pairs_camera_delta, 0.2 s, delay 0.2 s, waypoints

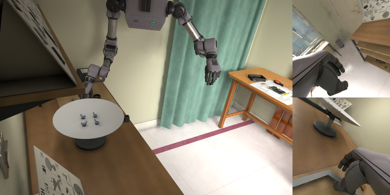R -397 32 1481, -11 88 45, -35 40 -85, 37, tips 15 21 124, 23 73 126, 5 73 125, -11 40 66, -27 38 60. L 371 -95 1326, -9 86 50, -15 -51 85, 23, tips 15 -28 124, 22 -66 125, 5 -65 125, -11 -40 66, -27 -38 60. Base. Camera 857, 9 -86 -50

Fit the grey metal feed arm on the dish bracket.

R: position x=-3 y=+23 z=+14 rotation rx=-0.1 ry=+0.0 rz=+0.0 grip=-1 thumb thumb_x=+0 thumb_y=-1 thumb_z=+0 index index_x=+0 index_y=+0 index_z=+0 middle middle_x=+0 middle_y=+0 middle_z=+0 ring ring_x=+0 ring_y=+0 ring_z=-1 little little_x=+0 little_y=+0 little_z=-1 | L: position x=+0 y=+0 z=+0 rotation rx=+0.1 ry=-0.5 rz=-0.1 grip=+1 thumb thumb_x=+0 thumb_y=+0 thumb_z=+0 index index_x=+0 index_y=+0 index_z=+0 middle middle_x=+0 middle_y=+0 middle_z=+0 ring ring_x=+0 ring_y=+0 ring_z=+0 little little_x=+0 little_y=+0 little_z=+0 | base forward=+1 left=+0 turn_left=+0.0
